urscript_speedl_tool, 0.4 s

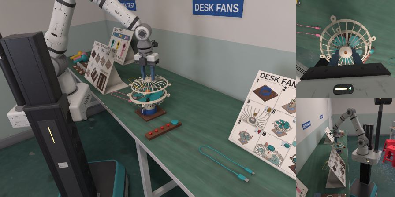R -41 412 1015, 0 100 1, 88 0 -48, 40. Base. Camera 603, -5 46 88, 99 11 0

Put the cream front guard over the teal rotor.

speedl(in_tool([-0.059, 0.009, 0.063, 0.00, -0.01, -0.02]), a=5)
rq_move(191)
set_base([0.000, 0.000, 0.000])
